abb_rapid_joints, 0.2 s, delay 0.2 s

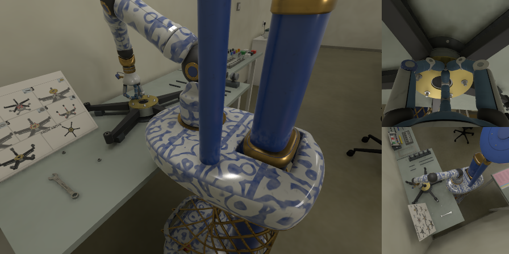R joints -7 56 -32 87 36 48 71, 572 -133 852, 0 -1 -100, -33 -94 1, 7, tips 0 -11 132, 10 6 132, -11 6 132. Torso joints 576. Base. Camera -230 452 1296, 49 -66 -56, -82 -58 -3
MoveAbsJ [-6.6,55.9,-32.0,87.0,36.0,47.6,70.6], vmax, fine, tool0;
g_MoveTo 7.3;
Set_thumb [0.0,-10.7,132.2];
Set_index [10.3,5.9,132.4];
Set_middle [-10.7,6.3,132.2];
Set_torso [576.3];
Set_base [0.0,0.0,0.0];

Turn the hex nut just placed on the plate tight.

MoveAbsJ [-8.3,56.4,-34.6,87.5,39.1,48.2,81.8], vmax, fine, tool0;
g_MoveTo 17.3;
Set_thumb [0.0,10.2,112.1];
Set_index [-17.9,-10.0,99.2];
Set_middle [17.2,-9.7,100.0];
Set_base [-0.1,-0.1,0.0];
